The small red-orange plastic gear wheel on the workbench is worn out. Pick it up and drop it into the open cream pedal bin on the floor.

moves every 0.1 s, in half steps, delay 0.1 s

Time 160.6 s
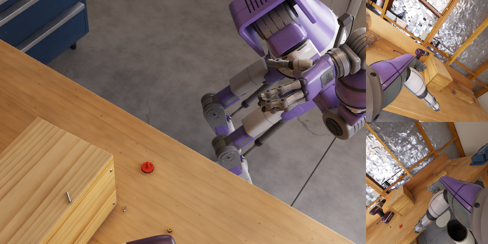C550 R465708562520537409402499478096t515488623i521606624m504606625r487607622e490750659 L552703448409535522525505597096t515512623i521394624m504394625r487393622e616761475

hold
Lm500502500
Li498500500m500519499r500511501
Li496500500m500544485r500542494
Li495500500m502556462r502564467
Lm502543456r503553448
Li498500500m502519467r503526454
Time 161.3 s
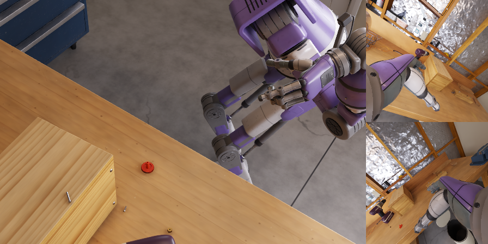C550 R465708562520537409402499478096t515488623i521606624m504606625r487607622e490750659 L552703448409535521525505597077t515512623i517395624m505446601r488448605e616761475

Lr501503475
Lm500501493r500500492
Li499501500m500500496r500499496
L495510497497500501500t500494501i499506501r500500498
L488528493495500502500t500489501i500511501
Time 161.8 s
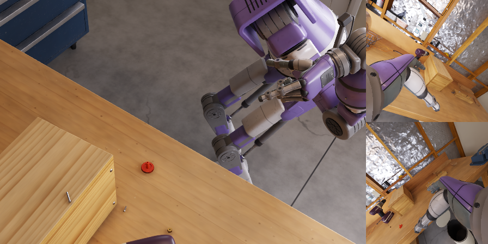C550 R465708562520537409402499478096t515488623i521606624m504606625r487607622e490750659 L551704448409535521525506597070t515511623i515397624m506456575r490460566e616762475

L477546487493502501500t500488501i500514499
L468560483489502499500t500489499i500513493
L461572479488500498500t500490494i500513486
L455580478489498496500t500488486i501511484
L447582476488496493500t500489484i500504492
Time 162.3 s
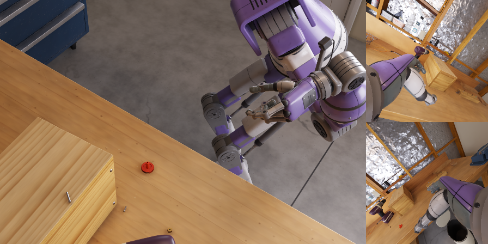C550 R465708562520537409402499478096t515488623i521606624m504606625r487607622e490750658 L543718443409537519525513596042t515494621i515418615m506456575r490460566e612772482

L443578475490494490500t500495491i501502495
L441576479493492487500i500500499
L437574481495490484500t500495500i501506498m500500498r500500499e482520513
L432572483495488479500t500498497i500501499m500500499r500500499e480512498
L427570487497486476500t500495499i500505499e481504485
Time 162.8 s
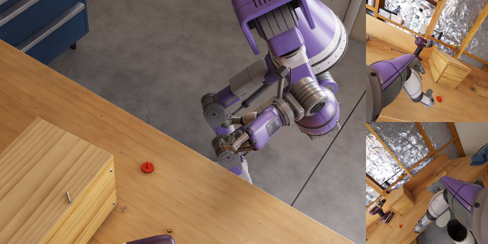C550 R465708562520537409402499478096t515488623i521606624m504606625r487607622e490750658 L527740437413549511522518596029t515484610i516424608m506456574r490460566e606781489

L427564492499484472500t500501498i499498500r500500501e479494468
L427558496503482470500i500498500r500500501e472484451
L432550499504482468500
L440542501507484467500
L446534502507486467500
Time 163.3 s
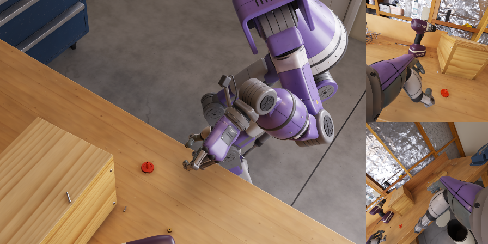C550 R465708562520537409402499478096t515488623i521606624m504606625r487607622e490750658 L509757435429570500512511599030t516484607i516422607m506456574r490460566e599779479

L452530504507486467500
L462524502507486470500
L470518502507488474500
L478514502505490478500
L484512500504492480500
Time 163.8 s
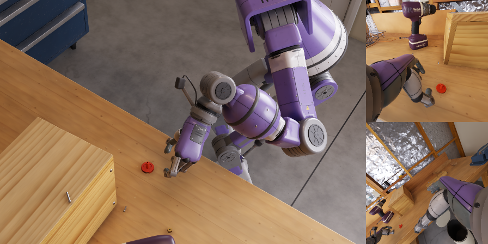C550 R465708562520537409402499478096t515488623i521606624m504606625r487607622e490750658 L498765436452588498500502600030t516484607i516422607m506456574r490460566e585764459

L491508500504494484500
L496504500503496490500
hold
L498500499501500498500
hold
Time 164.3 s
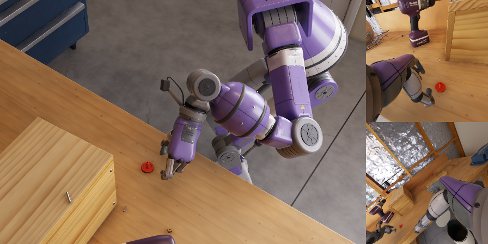C550 R465708562520537409402499478096t515488623i521606624m504606625r487607622e490750658 L497766436460591498497500600030t516484607i516422607m506456574r490460566e581760455

hold
L499502502
L486510504
L474520506
L467526507
L466532509
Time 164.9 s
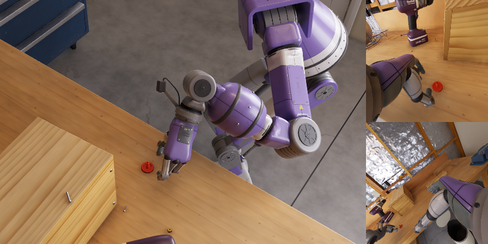C550 R465708562520537409402499478096t515488623i521606624m504606625r487607622e490750658 L494768436460592499497500600030t516484607i516422607m506456574r490460566e579759454

L474532506502502501500
L482526504
L489518503
L495512502
hold
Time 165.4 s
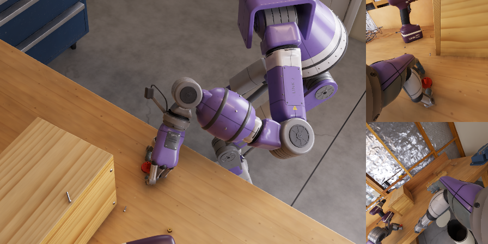C550 R465708562520537409402499478096t515488623i521606624m504606625r487607622e490750658 L488775438460591500498500600030t516484607i516422607m506456574r490460566e576760454

L500510500
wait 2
L500508500t500498500i500502500
L500506500t500495500i500505501
hold
Lt500495500i500505501
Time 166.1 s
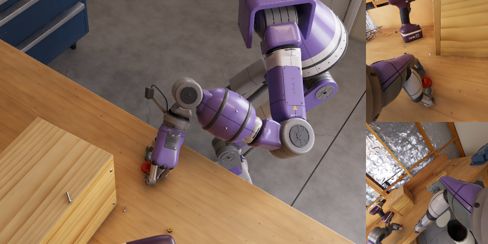C550 R465708562520537409402499478096t515488623i521606624m504606625r487607622e490750658 L488775438459591500498499600026t516481607i516425607m506456574r490460566e576760455

Li500505500
Li500505500
L499504502t500499500i500505500
Lt500498500i500505500
Lt501497500i501505500
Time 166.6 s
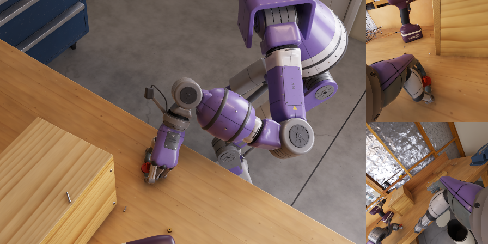C550 R465708562520537409402499478096t515488623i521606624m504606625r487607622e490750658 L487776438459591500498499600018t516477606i517432608m506456574r490460566e576760455

Li500500501
Lt500499500i500501499r500500499
Lt499497499i500503498m500500498r500500497
L501496498t500495498i501506497m500500497e500490496
L500484500i501506498r500500497
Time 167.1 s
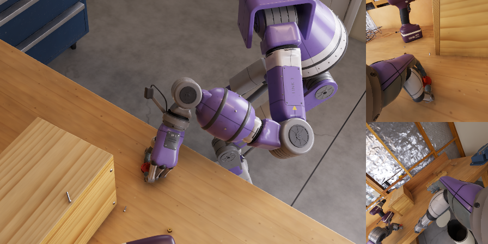C550 R465708562520537409402499478096t515488623i521606624m504606625r487607622e490750658 L487775438459591500498499600016t517476606i517433607m506456573r490460565e576760454

L495460502m500500497r500500497
L488440505t499498499i500505499m500500497
L482440504t499499499i501504499m500500497r500500497
L481452506m500500497r500499498e473454478
L489470503
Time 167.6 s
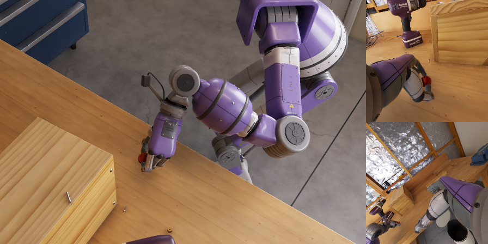C550 R465708562520537409402499478096t515488623i521606624m504606625r487607622e490750658 L485765439460591500498500600016t517475607i517433608m506456568r490460561e571754451

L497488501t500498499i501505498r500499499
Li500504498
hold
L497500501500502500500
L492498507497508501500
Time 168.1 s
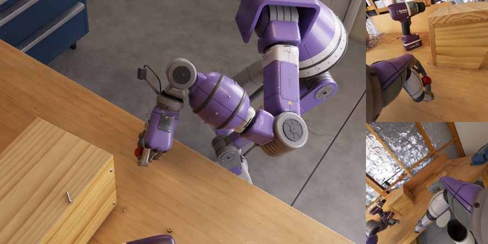C550 R465708562520537409402499478096t515488623i521606624m504606625r487607622e490750658 L484761439460592500498499600016t517475607i517433608m506456566r490458559e569750449

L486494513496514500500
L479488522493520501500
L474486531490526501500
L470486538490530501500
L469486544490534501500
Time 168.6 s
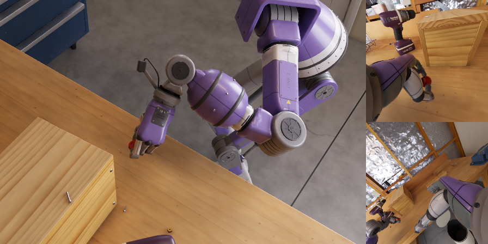C550 R465708562520537409402499478096t515488623i521606624m504606625r487607622e490750658 L478758445460591501516506599015t517475607i517434607m506456566r490458559e567748449

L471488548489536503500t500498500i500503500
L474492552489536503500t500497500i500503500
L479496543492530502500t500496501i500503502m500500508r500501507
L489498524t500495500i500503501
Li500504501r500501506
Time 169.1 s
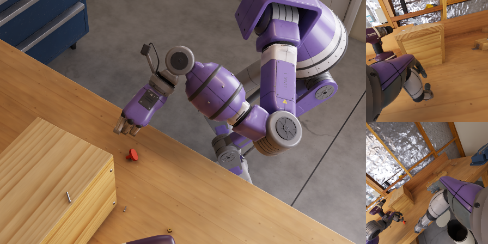C550 R465708562520537409402499478096t515488623i521606624m504606625r487607622e490750658 L471756457459591505544515589008t517470606i518439607m506457570r490459562e565748449

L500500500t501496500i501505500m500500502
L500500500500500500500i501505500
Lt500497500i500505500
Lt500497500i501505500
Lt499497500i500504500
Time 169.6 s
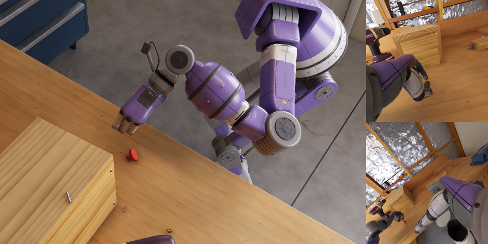C550 R465708562520537409402499478096t515488623i521606624m504606625r487607622e490750658 L471756457459591505544515589000t518466606i519445608m506457574r490460566e565748449

L503500499t500502500i499494500
L511500492503494499500t500508501i498487500
L523500483506488497500t500513500i498482499
L536504472507480495500t499516500i498481499
L546512466509474496500t497513500i498486499
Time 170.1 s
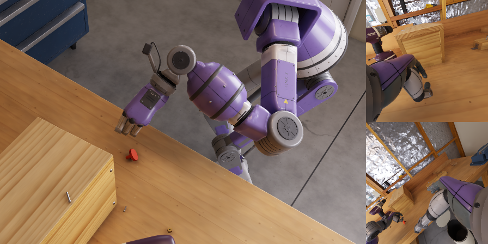C550 R465708562520537409402499478096t515488623i521606624m504606625r487607622e490750658 L475756455460591505538512592013t517473607i517433608m506457574r490460566e568748448

L551520466511474497500t498509500i499492500
L551526466511476497500t500504500
L541526470508478498500
L526526478507480499500
L509518487504486500500
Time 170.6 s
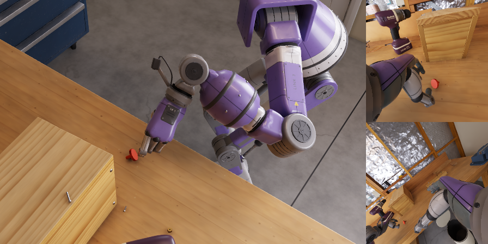C550 R465708562520537409402499478096t515488623i521606624m504606625r487607622e490750658 L486761447461592505519503598029t516484607i516422607m506457574r490460566e575753451

L501514494503492499500
hold
hold
hold
L488508505496490503500
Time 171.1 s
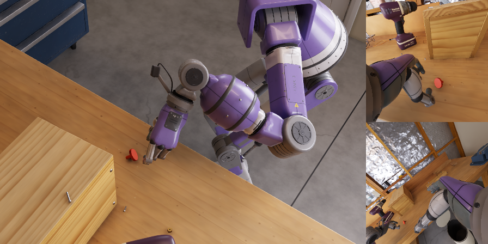C550 R465708562520537409402499478096t515488623i521606624m504606625r487607622e490750658 L487764445460592504512500599029t516484607i516422607m506457574r490460566e575755452

L477518508493482505500
L471524507489476508500
L472530505488474509500
L475530504492482507500
L480526503495492504500
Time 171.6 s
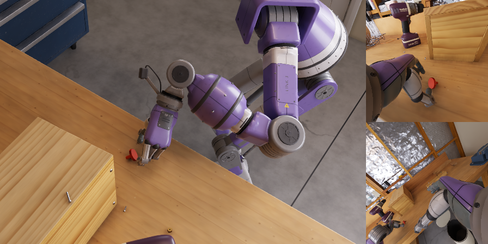C550 R465708562520537409402499478096t515488623i521606624m504606625r487607622e490750658 L481770446456589489494509599029t516484607i516422607m506457574r490460566e566757452

L487520499
L494512499
L498506499
hold
hold
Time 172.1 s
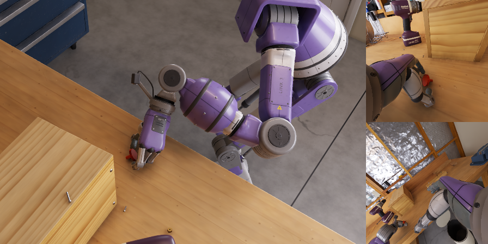C550 R465708562520537409402499478096t515488623i521606624m504606625r487607622e490750658 L479774446455588487491510599029t516484607i516422607m506457574r490460566e565759453

hold
Lt500495499i500505500
hold
Lt500495500
Lt501497500i501505500
Li501505500
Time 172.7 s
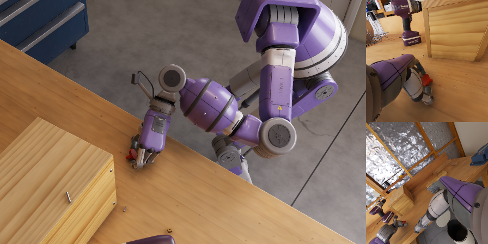C550 R465708562520537409402499478096t515488623i521606624m504606625r487607622e490750658 L479774446455588487492510599022t516479606i517427607m506457574r490460566e565759453

Li501505500
Lt500499500i500505500
Lt500497500i500505500
Lt500499500i499500500
Lt500498499i500502499r500500499
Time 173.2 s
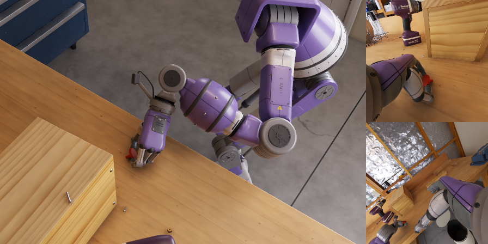C550 R465708562520537409402499478096t515488623i521606624m504606625r487607622e490750658 L479774446455588487491510599017t517477606i517434608m506457574r490460566e565759453

Lt500496499i501504498m500500497r500500497
Lt500495498i501506497
L500496500m500500497r500500497
L500488500t500494499i501507498m500500497r500500497
L499474502500504500500t500495499m500500497
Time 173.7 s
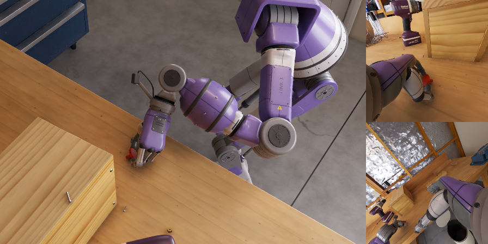C550 R465708562520537409402499478096t515488623i521606624m504606625r487607622e490750658 L479773446455588487492510599015t517475606i517433607m506457570r490460562e565759453

L498456504500510500500m500500497r500500497e495476488
L498446508500516500500m500500497r500500497e499470486
L499450515500520500500e502474488
L499462515500516500500i501508497m500500497r500499497
L498482508500508500500
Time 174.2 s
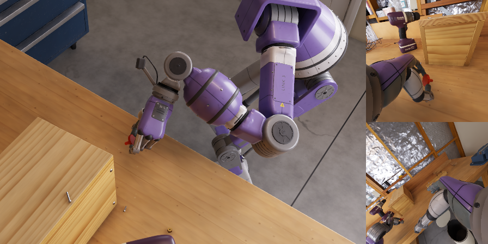C550 R465708562520537409402499478096t515488623i521606624m504606625r487607622e490750658 L478761449454588493505510599015t517475607i517433608m506456566r490459558e565753450

Lm500500497
Li501507497m500499498r500499499
hold
L496498503500504500500
L491494509498510499500
L483490514494518499500
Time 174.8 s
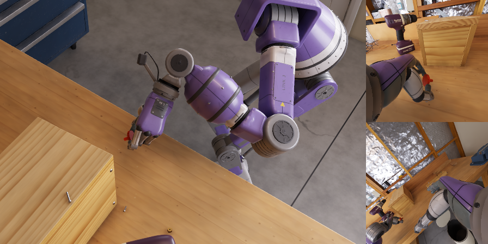C550 R465708562520537409402499478096t515488623i521606624m504606625r487607622e490750658 L477760450454588495509511599015t517475607i517433608m506456563r490458556e564752450

L478488520492524498500
L474486527492528498500
L473486533491532500500
L474488538491534500500
L476492544489536499500
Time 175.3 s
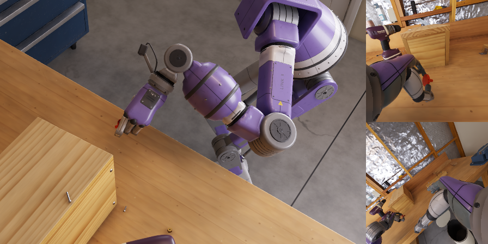C550 R465708562520537409402499478096t515488623i521606624m504606625r487607622e490750658 L471757457454589499532518593015t517475607i517433608m506456563r490458556e563751450

L478496545490534501500
L480498548490534501500
L485502553491536500500e500496500
L487506557491536500500e500496500
L490512560490536501500e501506503
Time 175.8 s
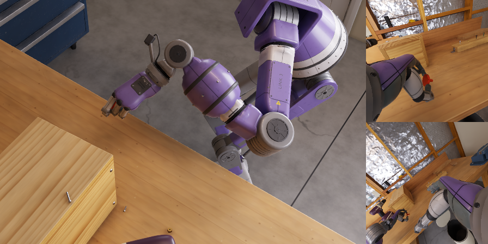C550 R465708562520537409402499478096t515488623i521606624m504606625r487607622e490750658 L465756472456590506563526573015t517475607i517433608m506456563r490458556e561750450

L491516566490536501500e498510504
L495520568490534501500e495510504
L496524573490536501500
L500532575492534502500
L502540579492534502500
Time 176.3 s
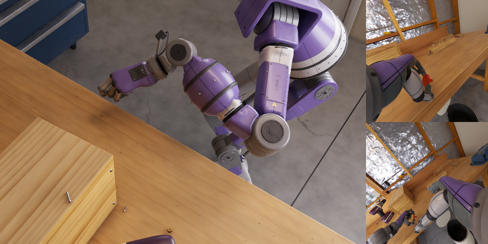C550 R465708562520537409402499478096t515488623i521606624m504606625r487607622e490750658 L464763491458590511583533546015t517475607i517433608m506456563r490458556e560755452

L505548583492534502500
L505554583492534502500
L506564585492534502500
L506568581492530502500
L504572571493526501500
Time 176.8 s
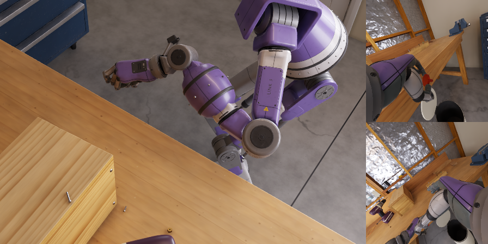C550 R465708562520537409402499478096t515488623i521606624m504606625r487607622e490750658 L465778514460590516591538516015t517475607i517433608m506456563r490458556e558766458

L500582566495524502500e502538529
L494588556496522503500
L489592544496518503500
L481596531497514501500
L469598515497510501500
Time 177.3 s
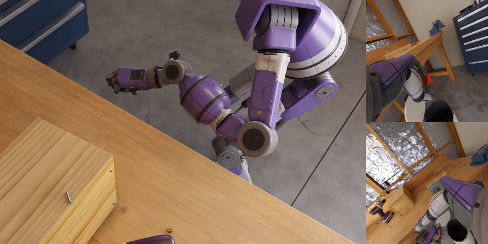C550 R465708562520537409402499478096t515488623i521606624m504606625r487607622e490750658 L463802528462591519592539497015t517475607i517433608m506456563r490458556e559776467

L466588500499506502500
L467570489500504500500
L475544487
hold
L497504496
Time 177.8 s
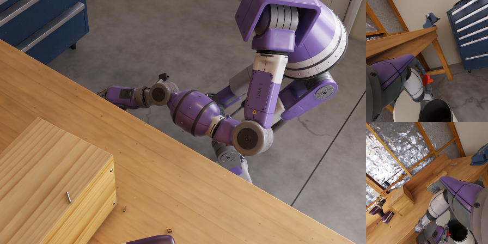C550 R465708562520537409402499478096t515488623i521606624m504606625r487607622e490750658 L456818527463591520592539493015t517475607i517433608m506456563r490458556e558780471

hold
hold
R500504500 L500504500
R500514500e502508505 L500514500e507520508
R498528499e500518509 L502528501e512542516
R498540499e500532509 L502542501e514558519
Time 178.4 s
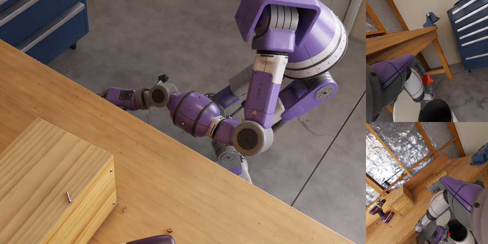C550 R465710562520537409402499478096t515488623i521606624m504606625r487607622e490751659 L456819526463591520592539493015t517475607i517433608m506456563r490458556e558782472

R499548502e501540510 L500548500e514560521
R500556500501500498500e503544511 L500554500e513560523
R498548499e501540507 L500548500e509554516
R498540499e498538504 L500542500e507550513
R500540500e496538503 L500540500e505548512
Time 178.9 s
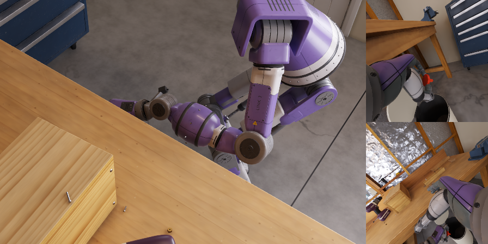C550 R464723562520537409402500478096t515488623i521606624m504606625r487607622e490761661 L456832527463591520592539493015t517475607i517433608m506456563r490458556e561797477

R500540500e495540504 L500540500e505548512
R500538500e495538504 L498538499e504548509
R500540500e495540504 L498540499e503550511
R500544500e495542504 L500542500e505550512
R500540500e495540504 L500540500e505550512
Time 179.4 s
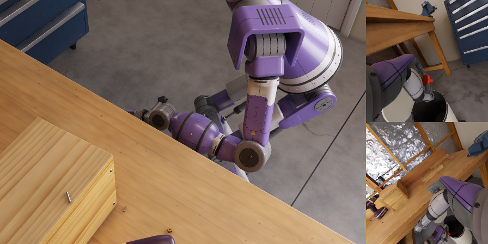C550 R464735562520537409402500478096t515488623i521606624m504606625r487607622e489774663 L456845527463591520592539493015t517475607i517433608m506456563r490458556e563813481

R502534501499500502500e494536503 L500536500e505548512
R502530501e488534500 L500530500e503548511
R502518501e487524499 L497518501e503542511
R503504499e491506500 L498504499e501522510
Le502504505
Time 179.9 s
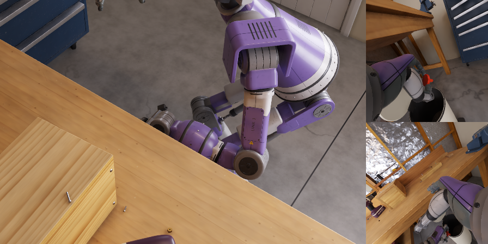C550 R464742562520537409402499478096t515488623i521606624m504606625r487607622e486780663 L456852527463591520592539493015t517475607i517433608m506456563r490458556e564824483

hold
hold
hold
L486518497499498502500
L468536492496498503500
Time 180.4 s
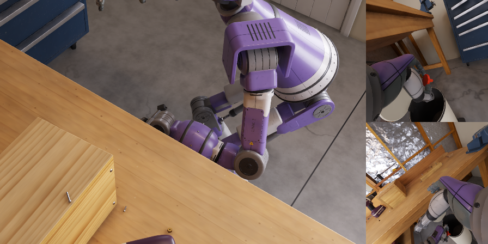C550 R465742562520537409402499478096t515488623i521606624m504606625r487607622e487780663 L456852526463591520592539493015t517475607i517433608m506456563r490458556e564824484

L452554487494498503500
L443568483494496503500
L440574476494494503500
L439574474491494504500
L441572470491494504500
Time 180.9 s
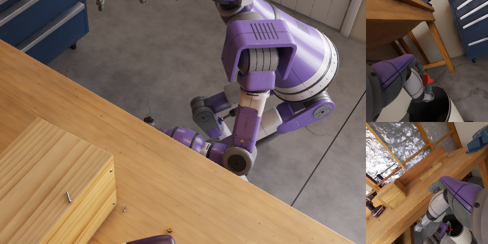C550 R465742562520537409402499478096t515488623i521606624m504606625r487607622e487780663 L443867522460590514591541494015t517475607i517433608m506456563r490458556e555826490

L442572464489494503500
L446572457489494503500
L452568451487492502500
L461556447487492502500
L470546447488492500500
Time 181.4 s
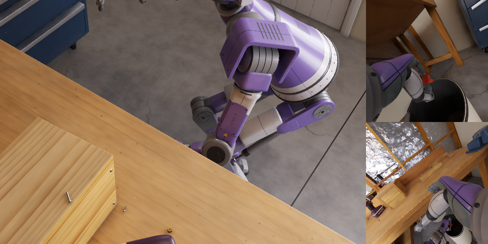C550 R465742562520537409402499478096t515488623i521606624m504606625r487607622e487780663 L427888510457590502590543495015t517475607i517433608m506456563r490458556e536825499

R500500500 L479534454491494500500
L490522467493496501500
L495510479
hold
L500500500498500499500
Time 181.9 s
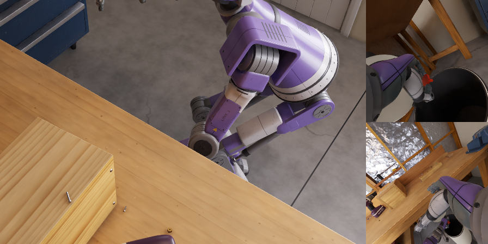C550 R465742562520537409402499478096t515488623i521606624m504606625r487607622e487780663 L423894500456590495590544496015t517475607i517433608m506456563r490458556e529823501

hold
hold
Lt499496498i501506498r500499500
L498498499t500499499i501502499
L498494499t500501500i500499500r500501500
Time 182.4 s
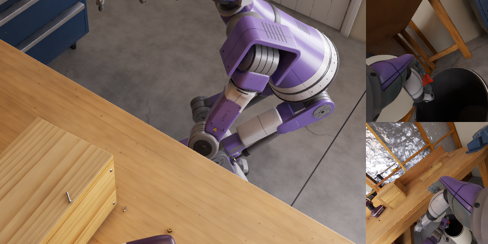C550 R465742562520537409402499478096t515488623i521606624m504606625r487607622e487780663 L423894500457590494590543495015t517475607i517433608m506456563r490457556e529824501

L500490500t500502500i500499500r500501500
L505482503t500503500i500499500
L506470506t500503500i500498500
L511452508t499506500i499494499m500500502r500500502
L517434511t498510503i498489501m500501506r500501505
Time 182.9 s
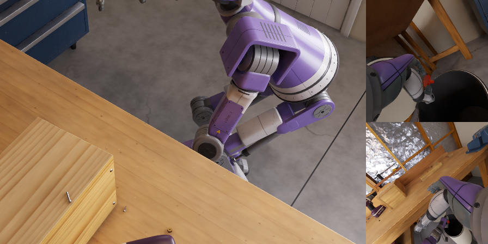C550 R465742562520537409402499478096t515488623i521606624m504606625r487607622e487780663 L424888501457590494590543496020t517478607i517430608m506456563r490458556e533824499

L523422517t498513511i498485510m500502507r500501505
L526410523i499489510m500501507r500501506
L528410524m500500505r500501505
L529412523t498501502i500499502m500499504e532500479
L525426521t499500500r500500503e524498481
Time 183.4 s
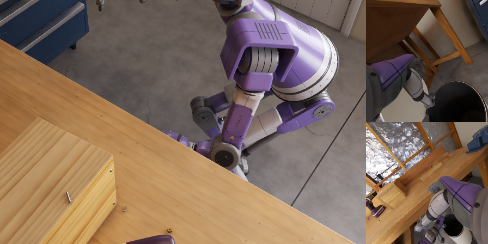C550 R465742562520537409402499478096t515488623i521606624m504606625r487607622e487780663 L432863507457590494590543496041t515492618i515415618m506457573r490460565e547826493

L520444518t500500499e515498490
L510468510t501500500e507498495
Le502500496
hold
hold
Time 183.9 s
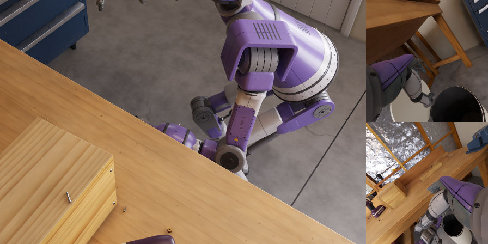C550 R465742562520537409402499478096t515488623i521606624m504606625r487607622e486780663 L435856509457590494590543496041t515491618i515414618m506456574r490460566e550826491

hold
hold
hold
hold
hold
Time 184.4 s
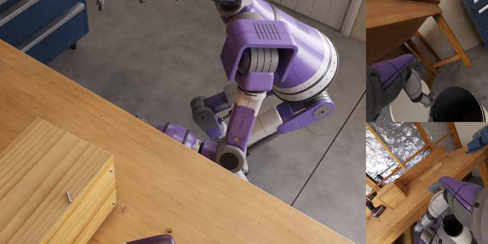C550 R465742562520537409402499478096t515488623i521606624m504606625r487607622e486780663 L434856509457590494590543495041t515491618i515414618m506456574r490460566e549826491

hold
hold
hold
hold
hold
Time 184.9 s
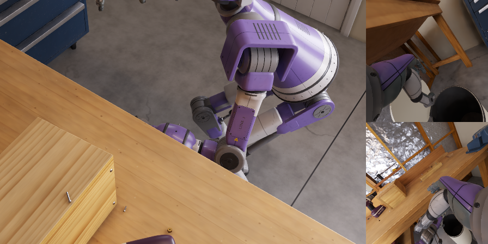C550 R465742562520537409402499478096t515488623i521606624m504606625r487607622e486780663 L434856509457590494590543495041t515491618i515414618m506456574r490460566e549826491

hold
hold
hold
hold
hold
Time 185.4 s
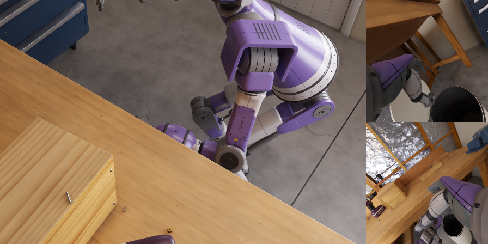C550 R465742562520537409402499478096t515488623i521606624m504606625r487607622e486780663 L434856509457590494590543495041t515491618i515414618m506456574r490460566e549826491

done
